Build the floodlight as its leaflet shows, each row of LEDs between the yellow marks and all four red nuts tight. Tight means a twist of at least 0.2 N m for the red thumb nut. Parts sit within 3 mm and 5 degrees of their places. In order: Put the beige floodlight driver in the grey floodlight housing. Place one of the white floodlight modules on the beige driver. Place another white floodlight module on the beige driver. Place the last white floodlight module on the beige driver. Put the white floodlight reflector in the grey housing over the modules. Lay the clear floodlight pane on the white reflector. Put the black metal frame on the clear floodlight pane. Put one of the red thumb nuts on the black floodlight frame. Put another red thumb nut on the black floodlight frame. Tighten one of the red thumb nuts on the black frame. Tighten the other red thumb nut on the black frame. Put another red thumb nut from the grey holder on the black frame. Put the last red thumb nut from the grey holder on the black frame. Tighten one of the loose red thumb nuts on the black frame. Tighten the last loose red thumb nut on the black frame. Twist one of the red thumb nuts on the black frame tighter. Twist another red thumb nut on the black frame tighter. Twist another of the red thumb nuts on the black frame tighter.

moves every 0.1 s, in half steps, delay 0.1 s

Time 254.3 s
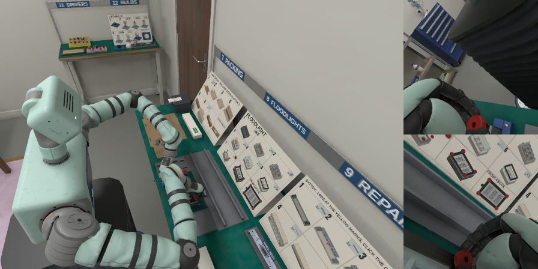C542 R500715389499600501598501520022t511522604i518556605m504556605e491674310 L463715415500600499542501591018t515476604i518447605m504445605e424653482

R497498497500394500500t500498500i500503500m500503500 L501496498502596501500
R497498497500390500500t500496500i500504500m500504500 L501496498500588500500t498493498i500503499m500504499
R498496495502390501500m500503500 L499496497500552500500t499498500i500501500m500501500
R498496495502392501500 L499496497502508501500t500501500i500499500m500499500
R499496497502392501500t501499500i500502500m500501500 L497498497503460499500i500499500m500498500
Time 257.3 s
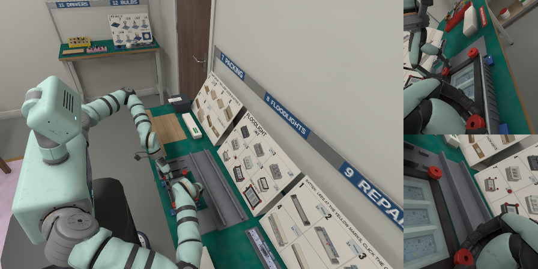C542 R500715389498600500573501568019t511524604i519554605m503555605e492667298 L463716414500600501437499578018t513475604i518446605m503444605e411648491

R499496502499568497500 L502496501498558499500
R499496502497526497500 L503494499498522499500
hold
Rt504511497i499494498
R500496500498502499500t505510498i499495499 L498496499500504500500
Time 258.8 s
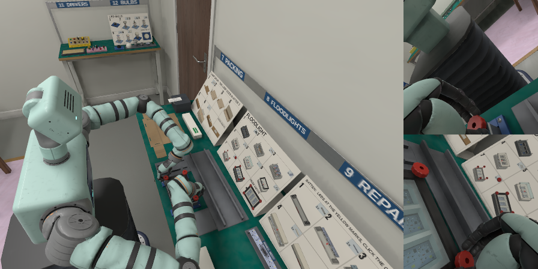C542 R499716389499600499556502583022t512521605i518555605m503556605e492666296 L463715416500600499585501552019t514476604i518446605m503445605e434652473

R498496495502392501500t501512497i500492498m501497499 L497496497502464501500t499500500i500498500m500498500
R502496496502396501500 L495498496500420500500t498501500i500498500m500497500e455498544
R503494499504434502500t498509498m501496499 L496498498501402498500t499501499i500497500m500496500
R502494501504480502500 L496498498500396500500t500502499i500496500m500495500
R502496501499534502500i499494498m500497499 L496498498500396500500t501502499i500498500
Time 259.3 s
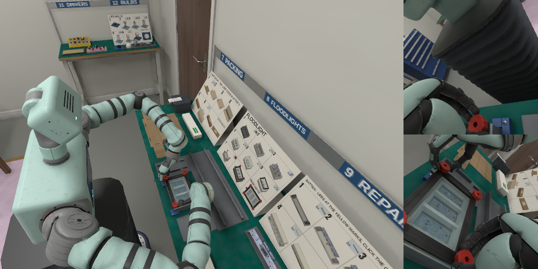C542 R499715388500600500490500599018t515524604i519553605m504556605e492661294 L463715415500600500532500595026t513480604i518442605m503440605e423651483

R500498500497580501500t496510497 L498498499500396500500t500502500
R500498500498594499500 L498498499499402497500i500499500e461462525
R502496501501590498500 L498498499499412497500
R504496502501590498500t501509498 L497496497498416499500t499496501i500502501m500505500e475502513
R504496500500592500500 L497496492498414499500e471550512
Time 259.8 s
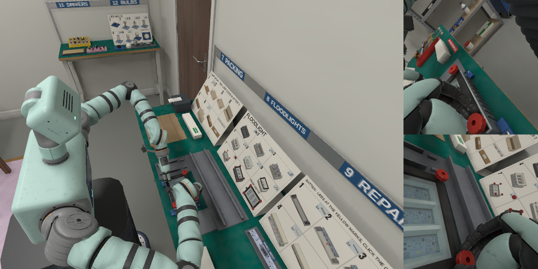C542 R499715389499600500565501576018t511524604i518552605m504556605e492665297 L463716415500600501445499584029t513481604i518441605m503439605e412645490

R504496500500594500500 L500498496500410500500t500495500i500503500m500505500
R503496499499600497500 L503496499501402498500t500498500m500501500
R503496497499596497500t502508498i499497499m500497499 L503496497502404496500t500495499i499503499m500503499
R502496496499560497500t502503500i500499500m500499500 L503494497502442496500t501492497i499506498m500504498
Rt502500500i500501500m500501500 L501496498502490496500t501490497m500504498
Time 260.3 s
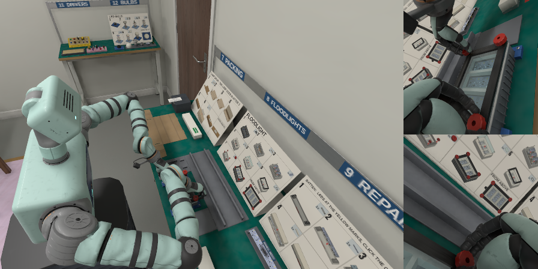C542 R500715389500600501600500505019t509523604i518552605m504556605e493669315 L463715414500600500402500521020t513476604i518444605m503443605e414659488

R499496497500504500500t503499500i500502500 L496498498503544499500t501492498i500505499
R499492497t502499500i500502500m500503500 L496498498502586501500t500492498
R498476499t502498500i500502500m500503500 L496498500500596500500t500492498i500506499m500503500
R498458499t501495500i500507500m500506500 L497496501498590499500
R499464497t501494500i499509500m500505500 L499496502498586499500m501504499
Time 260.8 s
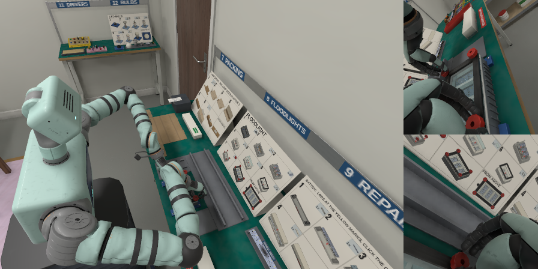C542 R500711389500600501600500503026t511520604i519556605m504560605e494665315 L463716415500600501437500578018t513474604i518446605m503443605e411647491

R499482497t501495500 L502496501500584500500e524490488
L502496501500586500500
Rt501499500 L500496500499594502500
R498498499 L501496498499602502500t497492498
L501496498497606501500
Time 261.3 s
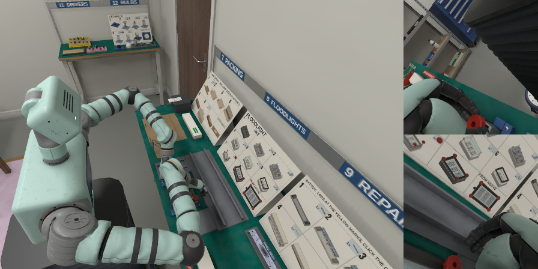C542 R500709389500600500600500503036t512515604i518564605m504564605e494664315 L463716416500600500519500598018t515475604i518446605m504443605e420650485

L499496497499606502500
L500496496500606500500
L500496496500596500500t498494498i500503499m500502499
L500496496502556501500t499498500i500501500m500501500
L498496495502520501500t499500500i500499500m500499500
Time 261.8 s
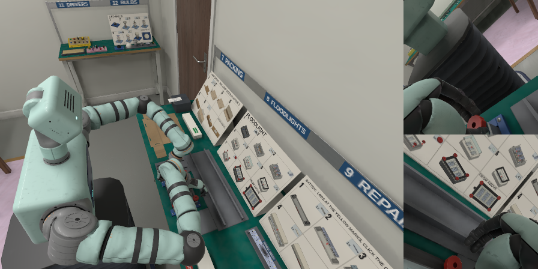C542 R500709389500600500600500503036t512515604i518564605m504564605e494664316 L463716416500600499586501552018t516476604i518446605m504444605e434652473

Lt498501500i500498500m500498500
Lt497501500i500498500m500497500
Lt497502499i500497500m500496500
Lt497507499i500493500m500493500
L499496497t496508499i500493500m500495500
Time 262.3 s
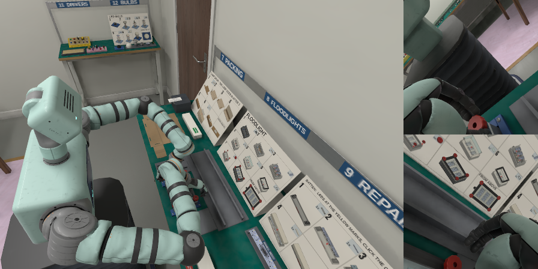C542 R500709389500600500600500503036t512515604i518564605m504564605e494664315 L463715415500600500587501550026t515480604i518442605m503439605e435652472

Lt497507500
Lt499503500
Lt500501501
hold
L498492499
L498470499
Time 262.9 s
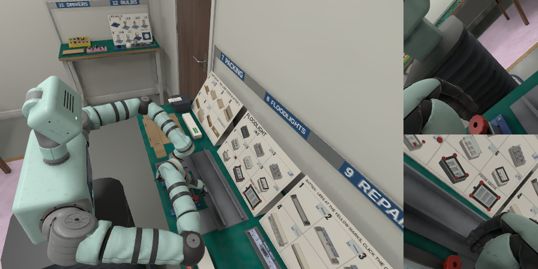C542 R500709389500600501600500503036t512515604i518564605m504564605e494664315 L463715415500600500587501550037t513486605i518437605m503436605e435652472

L498454499
L496468498
hold
hold
R498496499500492500500 L500496500500498500500
